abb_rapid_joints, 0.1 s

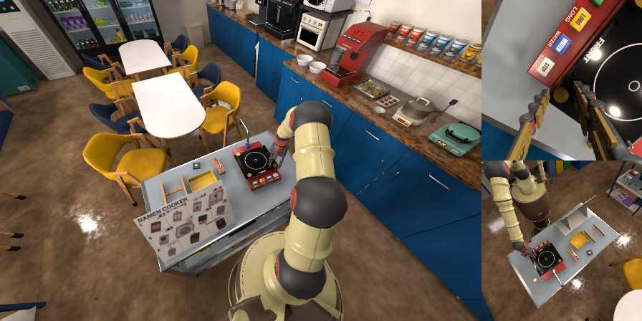R joints 25 31 37 76 0 35 20, 592 -261 101, 0 0 -100, 71 71 0, 43. Torso joints 380. Base. Head -19 53. Camera 50 164 1014, 57 -20 -80, -33 -95 0
MoveAbsJ [25.0,31.5,37.2,75.8,0.2,35.4,19.7], vmax, fine, tool0;
g_MoveTo 43.2;
Set_torso [380.0];
Set_base [0.0,0.0,0.0];
Set_head [-19.0,52.9];

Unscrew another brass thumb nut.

MoveAbsJ [25.0,31.6,37.0,75.8,0.4,35.4,49.0], vmax, fine, tool0;
